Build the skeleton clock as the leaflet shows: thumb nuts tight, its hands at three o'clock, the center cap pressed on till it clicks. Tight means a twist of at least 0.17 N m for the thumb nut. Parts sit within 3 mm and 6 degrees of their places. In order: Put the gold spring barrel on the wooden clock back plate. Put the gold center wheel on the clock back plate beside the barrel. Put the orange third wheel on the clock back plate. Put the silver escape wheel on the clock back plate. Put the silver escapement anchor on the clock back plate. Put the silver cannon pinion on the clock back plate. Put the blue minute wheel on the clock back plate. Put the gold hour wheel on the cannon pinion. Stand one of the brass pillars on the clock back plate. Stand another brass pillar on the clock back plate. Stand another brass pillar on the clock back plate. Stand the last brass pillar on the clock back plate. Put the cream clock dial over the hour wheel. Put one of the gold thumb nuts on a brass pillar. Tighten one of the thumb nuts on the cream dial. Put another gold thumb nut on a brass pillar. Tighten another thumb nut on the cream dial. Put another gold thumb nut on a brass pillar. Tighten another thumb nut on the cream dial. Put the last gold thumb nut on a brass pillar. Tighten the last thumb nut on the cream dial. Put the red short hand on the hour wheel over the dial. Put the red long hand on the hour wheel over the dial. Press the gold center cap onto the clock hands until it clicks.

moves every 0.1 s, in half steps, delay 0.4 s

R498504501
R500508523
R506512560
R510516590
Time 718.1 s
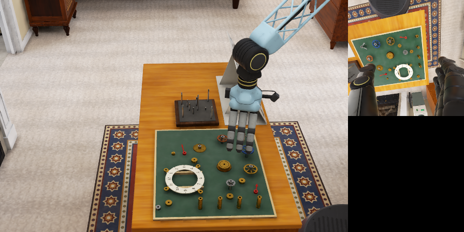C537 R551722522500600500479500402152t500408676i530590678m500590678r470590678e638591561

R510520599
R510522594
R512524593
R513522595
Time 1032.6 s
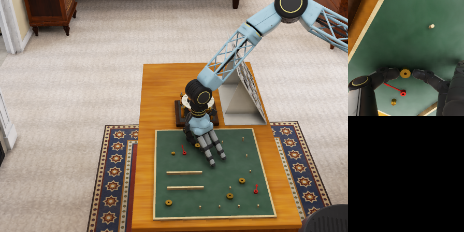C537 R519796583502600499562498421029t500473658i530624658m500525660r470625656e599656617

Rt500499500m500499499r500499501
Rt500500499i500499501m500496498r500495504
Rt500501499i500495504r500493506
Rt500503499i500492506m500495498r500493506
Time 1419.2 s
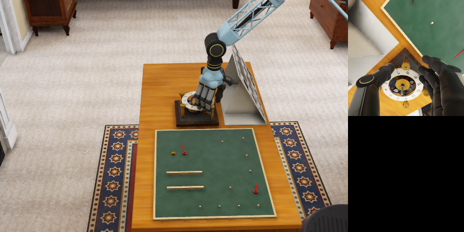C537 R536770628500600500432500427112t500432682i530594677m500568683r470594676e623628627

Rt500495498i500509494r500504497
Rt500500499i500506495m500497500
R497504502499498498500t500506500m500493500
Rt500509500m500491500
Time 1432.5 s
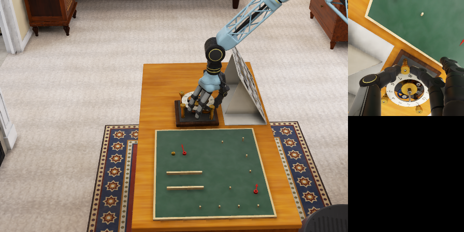C537 R536774628500600500414500449019t500476676i530594677m500518678r470594677e619629623

Rt500496499m500503499
Rt500497500
Rt500499500i500513494m500504500r500513493
R498504501500494500500i500519489r500517491
R498504501500474500500t500501500i500522486r500517490
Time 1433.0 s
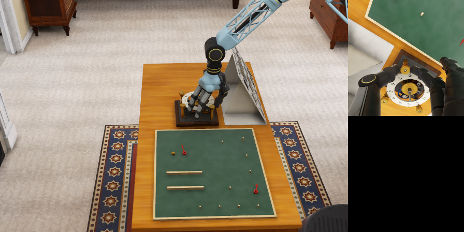C537 R536774627500600500414500450026t500472676i530594677m500521678r470594677e619629623

R498504501499454498500i500517488r500516489
R497504502499442498500i500512491r500514490
R496502500500446500500i500506495r500510492e524500528
R497502499500466500500i500503497e521496520
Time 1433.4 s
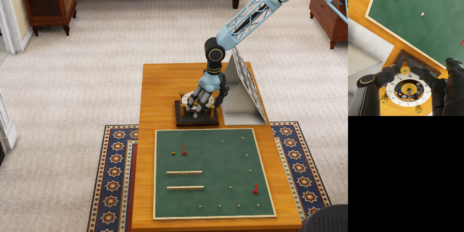C537 R536775627500600500417500444030t500471675i530612667m500525678r470610669e619629624

Rr500502498e514490508
R496504500500498500500i500503497r500504497
Rt500501500i500503497m500499500r500503497
R498504501t500504500m500496500
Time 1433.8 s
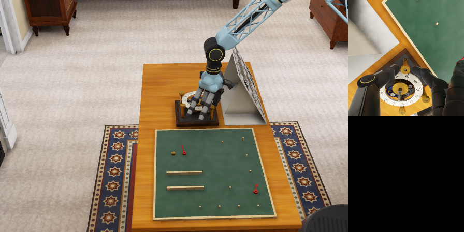C537 R536774628501600500441500419030t500472675i530622659m500525678r470622660e621632629

hold
Rt500504500m500496500
Rt500499500m500496500
Rm500496500
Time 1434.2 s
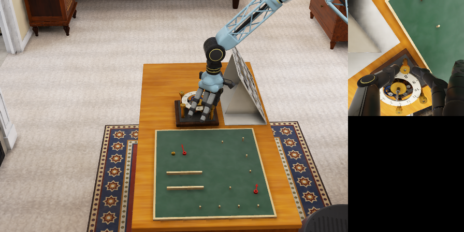C537 R536774627501600500442500419026t500474675i530621660m500523678r470624657e621632629

Rt500500501m500499500
Rt500509498i500502498m500488496r500497503
R498504501500502500500t500517494i500498501m500477490r500493506
R498504501500508500500t500521491i500495504m500470485r500493506
R498504501500514500500t500520492i500494505m500471486r500492506
R497504499500516500500t500520492i500495504m500470486r500492506
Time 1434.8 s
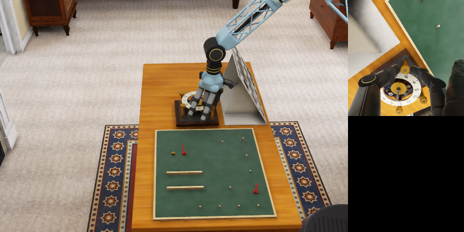C537 R536774627500600500442500419023t500474676i530621661m500520678r470624657e621632629

R499502498500516500500i500496503r500492506
R499502498500518500500r500492505
R499502498499518498500i500498501r500492505
R499502498499518498500r500492505
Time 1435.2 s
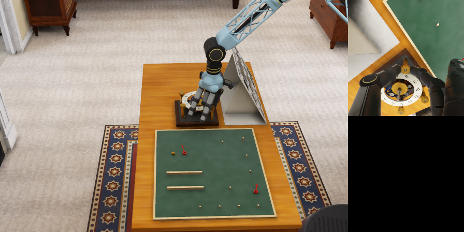C537 R536775628500600500436500423018t500476675i530613667m500518677r470616664e621631628

R499502498500518500500i500499500r500492505
R499502498500518500500i500496502m500471486
R499502498500518500500i500494503r500497501
R499504498499518498500i500493504
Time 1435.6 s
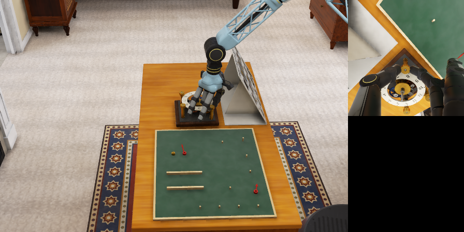C537 R536775628500600499427500432018t500476675i530608670m500518677r470605672e620631627

R499504498500518500500i500494503r500499500
R497504499500518500500t500520492i500495503r500497501
R497502499502516499500r500496502
hold
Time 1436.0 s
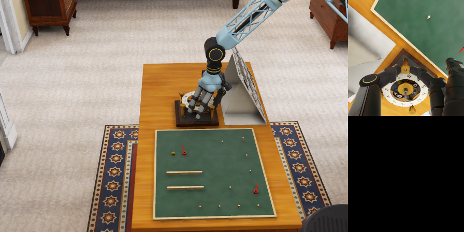C537 R536774628500600499419499441018t500477675i530603673m500518677r470599675e620630625

R497502499500504500500
hold
hold
hold
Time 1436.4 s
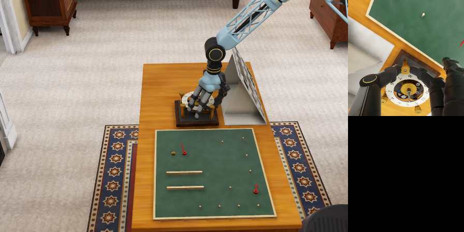C537 R536774628500600500414500449018t500477675i530598675m500518677r470596676e619629623

hold
hold
hold
hold
hold
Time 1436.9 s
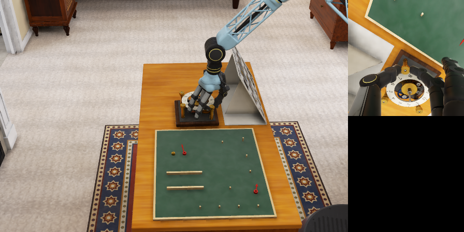C537 R536774628500600499414499449018t500477675i530597676m500518677r470595676e619629624

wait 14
Rt500519493i500500499m500474488
Rt500508498m500488496
Rt500499500i500501500m500499500
Ri500501500m500501500
hold
Rt500500499m500501499
Rt500499499m500501499
Rt500497500m500503500
Rt500497500
